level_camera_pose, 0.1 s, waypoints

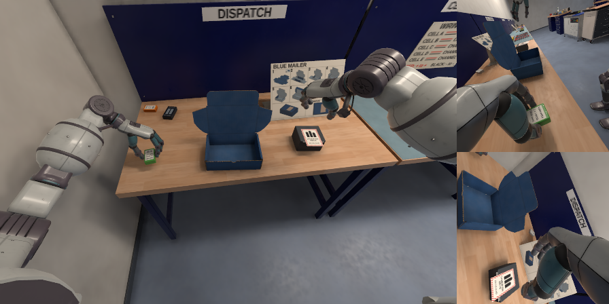R 333 413 563, 36 88 31, -65 0 76, 72, tips 21 12 154, 30 104 155, 6 104 154. L -349 624 526, 6 97 -24, -96 -1 -29, 40, tips 22 -27 153, 30 -87 155, 6 -88 155. Base. Camera 695, 0 76 65, 100 0 0
R583603391536588531435500576072t500500500i500500500m500500500 L413656381506597476404499471040t500500500i500500500m500500500 B500500500

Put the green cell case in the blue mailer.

R583603391536588531435500576073 L432651383512597479414500449026t501483497i500511498m500506499
